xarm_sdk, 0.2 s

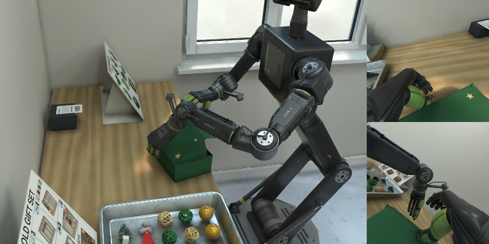R 455 74 997, 58 28 -77, 69 32 64, 67, tips 15 4 124, 21 86 125, 4 86 126, -13 86 121, -27 89 109. L 590 112 900, -6 -40 -91, -96 -22 16, 7, tips 15 -36 125, 21 -57 126, 4 -58 126, -12 -58 122, -28 -60 109. Base. Camera 802 1416 1791, -20 -84 -51, -98 22 2
right.set_servo_cartesian([455.2, 74.4, 997.2, 140.0, -0.2, 115.1])
right.set_gripper_position(591)
right.move_thumb(15.0, 4.4, 124.2)
right.move_index(21.4, 86.3, 125.5)
right.move_middle(4.1, 85.8, 125.5)
right.move_ring(-12.6, 86.4, 121.5)
right.move_little(-27.5, 89.2, 109.2)
left.set_servo_cartesian([590.3, 111.9, 899.7, 170.0, -21.8, -73.3])
left.set_gripper_position(61)
left.move_thumb(14.6, -35.6, 124.8)
left.move_index(20.9, -57.5, 125.7)
left.move_middle(4.0, -57.5, 125.6)
left.move_ring(-12.4, -58.0, 121.8)
left.move_little(-27.7, -59.6, 109.4)
base.move(0.0, 0.0, 0.0)

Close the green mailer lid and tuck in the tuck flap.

right.set_servo_cartesian([456.9, 75.8, 1005.9, 140.7, -0.4, 114.6])
right.set_gripper_position(570)
right.move_thumb(15.0, 7.4, 124.2)
right.move_index(21.4, 86.5, 125.5)
right.move_middle(4.2, 86.0, 125.6)
right.move_ring(-12.6, 86.6, 121.5)
right.move_little(-27.3, 89.3, 109.6)
left.set_servo_cartesian([593.9, 111.4, 894.3, 168.2, -21.1, -72.7])
left.set_gripper_position(63)
left.move_thumb(14.7, -35.5, 124.8)
left.move_index(20.9, -57.7, 125.8)
left.move_middle(4.0, -57.7, 125.7)
left.move_ring(-12.5, -58.0, 121.8)
left.move_little(-27.6, -59.6, 109.4)
